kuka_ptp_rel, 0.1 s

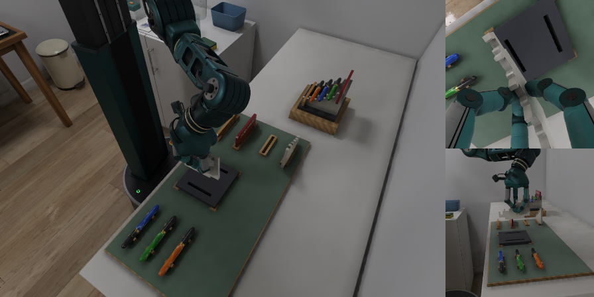R joints 41 51 41 -35 -112 -70, 431 -369 1000, 0 6 -100, 93 36 2, 2, tips 0 -6 149, 13 8 153, -6 3 152. Torso joints 810. Base. Camera 630 -698 1526, -24 59 -77, 92 38 0

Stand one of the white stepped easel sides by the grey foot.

PTP_REL {A1 -0.01, A2 -0.03, A3 0.06, A4 -0.01, A5 -0.03, A6 -0.01}
GRIP(14.0)
